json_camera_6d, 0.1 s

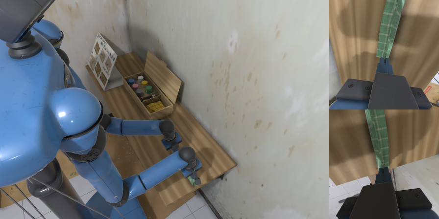R 142 330 1122, 21 61 76, 85 -50 17, 3. L 57 222 1234, 21 61 77, -85 50 -16, 3. Base. Camera 1900, -1 -71 -71
{"right": {"position": [0.142, 0.330, 1.122], "rotation": [-0.486, -0.613, 0.623, 0.848, -0.503, 0.166], "gripper": 0.003}, "left": {"position": [0.057, 0.222, 1.234], "rotation": [0.481, 0.617, -0.623, -0.851, 0.500, -0.162], "gripper": 0.003}, "base": [0.000, 0.000, 0.000]}

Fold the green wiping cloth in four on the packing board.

{"right": {"position": [0.123, 0.352, 1.128], "rotation": [-0.485, -0.610, 0.626, 0.822, -0.562, 0.090], "gripper": 0.005}, "left": {"position": [0.037, 0.243, 1.241], "rotation": [0.481, 0.616, -0.624, -0.825, 0.558, -0.085], "gripper": 0.005}, "base": [0.000, 0.000, 0.000]}
